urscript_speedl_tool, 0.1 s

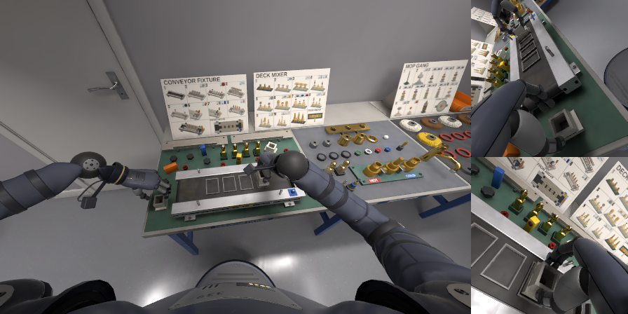R 106 503 335, -2 100 1, -14 -1 99, 36, tips 15 21 124, 23 71 125, 6 72 125, -10 43 56, -22 42 51. L -289 534 260, 0 100 0, -98 0 -19, 50, tips 15 -14 125, 24 -79 125, 6 -79 125, -10 -40 66, -21 -39 60. Base. Head 0 50. Camera 602, 0 77 64, 100 0 0

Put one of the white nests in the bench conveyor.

speedl(in_tool([0.002, -0.001, 0.023, 0.00, 0.00, 0.00]), a=5) # right
rq_move(199) # right
set_thumb([0.000, 0.000, 0.000]) # right
set_index([0.000, 0.000, 0.000]) # right
set_middle([0.000, 0.000, 0.000]) # right
set_ring([0.000, 0.000, 0.000]) # right
set_little([0.000, 0.000, 0.000]) # right
speedl(in_tool([0.000, 0.000, 0.000, 0.00, 0.00, 0.00]), a=5) # left
rq_move(122) # left
set_thumb([0.000, 0.000, 0.000]) # left
set_index([0.000, 0.000, 0.000]) # left
set_middle([0.000, 0.000, 0.000]) # left
set_ring([0.000, 0.000, 0.000]) # left
set_little([0.000, 0.000, 0.000]) # left
set_base([0.000, 0.000, 0.00])
set_head([0.00, 0.00])
